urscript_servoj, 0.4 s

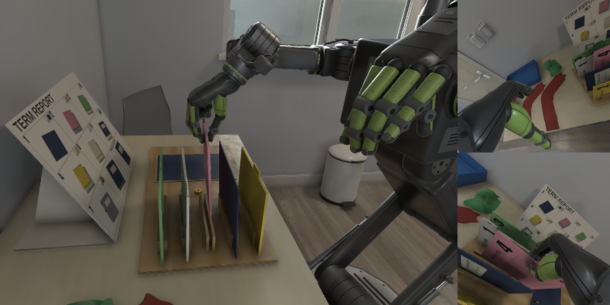R joints 89 23 -76 98 -127 99 -99, 540 -62 202, 1 0 -100, 97 -22 1, 0, tips 15 39 124, 23 55 125, 5 54 126, -10 40 60, -21 40 55. L joints 88 60 -42 112 77 -108 42, 443 299 342, 0 0 -100, -100 0 0, 96, tips 15 12 123, 21 -106 124, 4 -106 125, -13 -107 122, -28 -104 102. Torso joints 331. Base. Camera 760 540 466, -38 -82 -43, -92 39 6
servoj([1.5576, 0.4057, -1.3331, 1.7189, -2.2121, 1.7300, -1.7350]) # right
rq_move(255) # right
set_thumb([0.015, 0.039, 0.124]) # right
set_index([0.023, 0.055, 0.125]) # right
set_middle([0.005, 0.054, 0.126]) # right
set_ring([-0.010, 0.040, 0.060]) # right
set_little([-0.021, 0.040, 0.055]) # right
servoj([1.5350, 1.0405, -0.7411, 1.9564, 1.3401, -1.8864, 0.7405]) # left
rq_move(0) # left
set_thumb([0.015, 0.012, 0.123]) # left
set_index([0.021, -0.106, 0.124]) # left
set_middle([0.004, -0.106, 0.125]) # left
set_ring([-0.013, -0.107, 0.122]) # left
set_little([-0.028, -0.104, 0.102]) # left
set_torso([0.331])
set_base([0.000, 0.000, 0.0000])

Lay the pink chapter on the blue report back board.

servoj([1.5411, 0.7785, -1.2722, 1.9502, -2.1289, 1.6790, -1.8591]) # right
set_thumb([0.017, 0.055, 0.118]) # right
set_index([0.022, 0.047, 0.122]) # right
set_middle([0.005, 0.045, 0.121]) # right
set_ring([-0.010, 0.041, 0.057]) # right
set_little([-0.021, 0.040, 0.052]) # right
servoj([1.5344, 1.0426, -0.7404, 1.9542, 1.3405, -1.8852, 0.7372]) # left
set_torso([0.330])
set_base([0.000, 0.000, 0.0002])
